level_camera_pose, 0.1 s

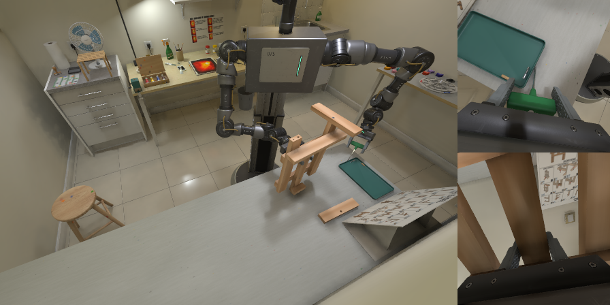R 344 724 634, 50 -1 -87, 87 0 50, 48. L 748 905 878, -29 87 -40, -62 15 77, 76. Base. Camera 975, -1 73 69, 100 2 0
R586681408550499413587500550048 L687726469471587460438515577076 B500500500

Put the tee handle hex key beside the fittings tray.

R586682408550500414586500550038 L689727465489596474443515581065
